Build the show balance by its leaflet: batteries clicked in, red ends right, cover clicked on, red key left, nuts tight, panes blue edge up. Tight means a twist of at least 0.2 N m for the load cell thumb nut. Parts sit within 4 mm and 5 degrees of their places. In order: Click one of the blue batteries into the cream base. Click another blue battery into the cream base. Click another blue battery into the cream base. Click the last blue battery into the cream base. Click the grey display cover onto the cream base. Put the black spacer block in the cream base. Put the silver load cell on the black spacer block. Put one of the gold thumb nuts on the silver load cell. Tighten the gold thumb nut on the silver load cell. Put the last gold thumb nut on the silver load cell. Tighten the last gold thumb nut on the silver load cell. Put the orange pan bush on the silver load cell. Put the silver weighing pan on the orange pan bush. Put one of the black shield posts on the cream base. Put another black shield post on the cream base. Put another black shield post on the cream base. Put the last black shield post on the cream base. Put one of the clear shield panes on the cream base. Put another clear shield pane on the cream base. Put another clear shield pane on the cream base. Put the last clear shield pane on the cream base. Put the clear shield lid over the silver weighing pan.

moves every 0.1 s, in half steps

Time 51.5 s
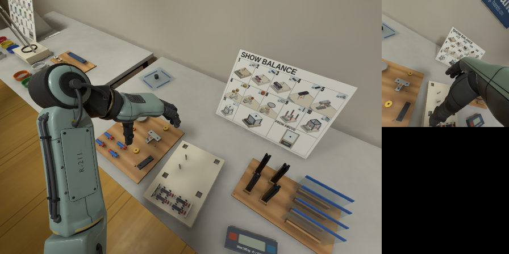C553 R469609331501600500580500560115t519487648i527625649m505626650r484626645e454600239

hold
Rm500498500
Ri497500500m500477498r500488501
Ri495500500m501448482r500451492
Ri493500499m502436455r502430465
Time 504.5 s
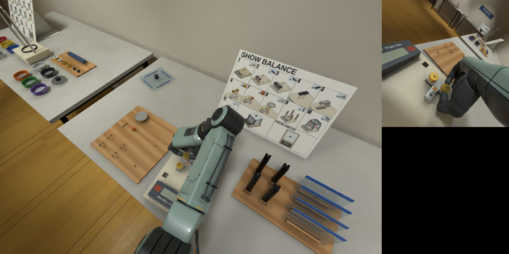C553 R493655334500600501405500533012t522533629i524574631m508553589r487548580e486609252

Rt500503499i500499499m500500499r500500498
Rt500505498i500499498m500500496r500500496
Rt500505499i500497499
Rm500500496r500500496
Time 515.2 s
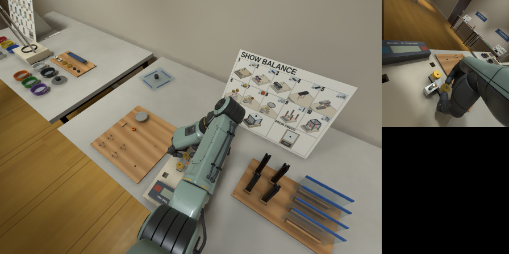C553 R493655334495600500400495502012t522534629i524576631m507553590r487548580e489601261

Rt501506497i501494497m500500498r500500498
Rt501513495i502489494m501500496r500500496
Rt502517493i503485492
Rm500500496r500500496
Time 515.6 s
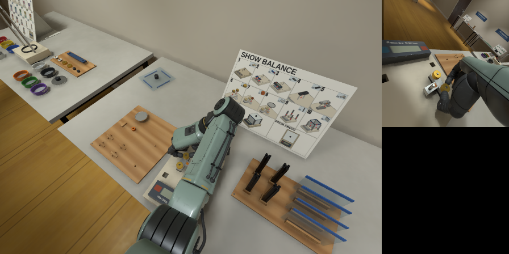C553 R493656334495600500400495502009t523535628i524574630m508553587r487548577e489601261

Rt502517493i503484492m500500496r500500497
Rm500500496r500500497
Rm500500496r500501497
Rm500500496r500501497
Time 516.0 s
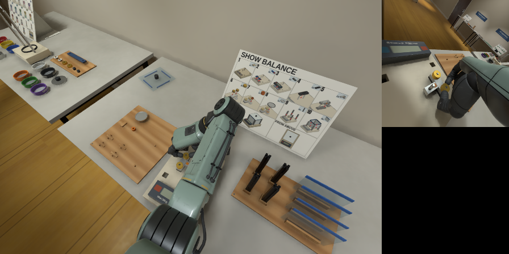C553 R493655334495600500400495502008t522536628i524574630m508553581r487549572e489601261

hold
Rm500500497r500501497
R498500499502504501500
R499500497502508501500m500501498r500501498
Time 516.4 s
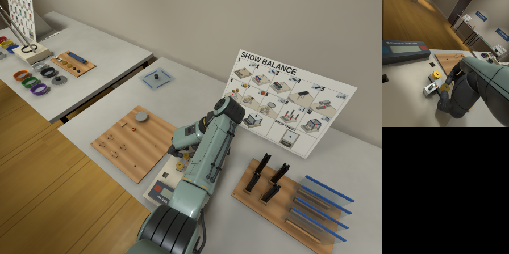C553 R493655334495600501400495503008t522536628i524574630m508553577r487550569e489602260

R501500498500510500500
R501500498500512500500m500501499r500501499
R499500497500512500500
R499500497500512500500
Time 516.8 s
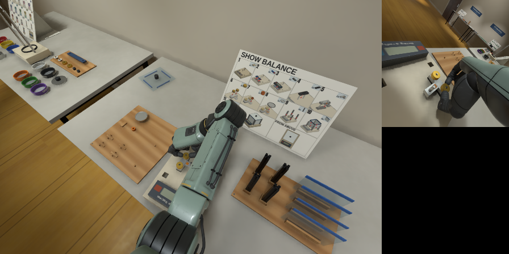C553 R493655334495600501401495511009t521536628i524574630m508554576r487551567e489604258

R499500497500512500500
R499500497500510500500
R498500499502510501500
R498500499502512501500
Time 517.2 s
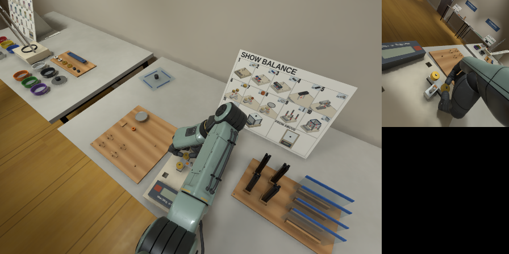C553 R493655334495600502402495519008t520536628i524573630m508554576r487551567e488606255

R499500497500512500500
R501500498500512500500
R501500498500512500500
R501500498500512500500
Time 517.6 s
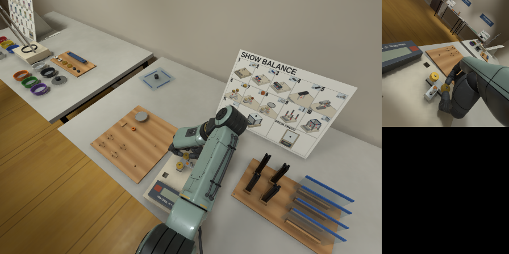C553 R493655334495600502404495528008t519536628i524574630m508554576r487551567e487608253

R501500498500512500500
R501500498500510500500
R500500500500508500500
R500500500500506500500
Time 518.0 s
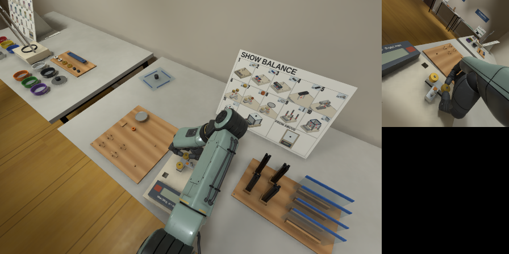C553 R493655334495600502406495534008t519536628i524574630m508554576r487551567e487609251

R501500498500506500500t507517492
hold
R500500500500504500500
R501500498500506500500
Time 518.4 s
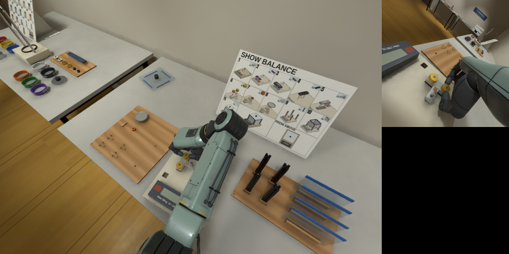C553 R493655334495600502407495537008t519536628i524574630m508554576r487551567e486610250

hold
R501500498500504500500
R501500498500506500500
hold
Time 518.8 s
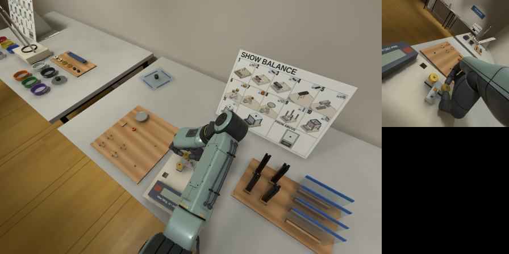C553 R493655334495600503408495540008t519537628i524574630m508554576r487551567e486611249

R501500498500504500500
R501500498500506500500
hold
R501500498500504500500
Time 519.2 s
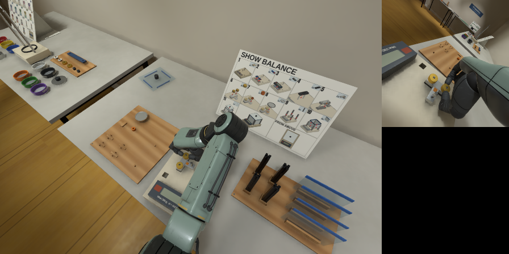C553 R493655333495600503409495542008t519537628i524574630m508554576r487551567e486611249

R501500498500506500500
Rt508517492i503484492
R501500498500504500500
R501500498500506500500
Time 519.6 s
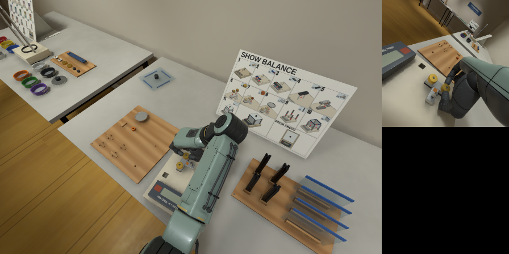C553 R493655334495600503411495544008t520537628i525574630m508554576r487551567e486612248

R499500497500508500500
R499500497500510500500
R499500497500512500500
R501500498500512500500
